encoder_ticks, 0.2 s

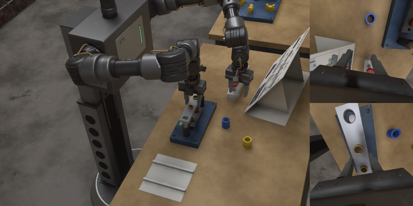R joints 103 -3 -107 110 -69 7 -73, 404 10 132, 0 0 -100, 100 8 0, 44. L joints 104 16 -117 90 -67 13 69, 561 152 131, 0 0 -100, -100 9 0, 60. Torso joints 794. Base. Camera 967 -1171 1304, -41 63 -66, 88 47 -10
3223,2013,831,3294,1263,2125,1222,44,3232,2229,719,3074,1284,2199,2829,60,794,0,0,2048

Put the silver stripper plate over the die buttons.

3216,2017,827,3289,1268,2119,1213,34,3232,2230,720,3076,1284,2198,2830,60,794,0,0,2048
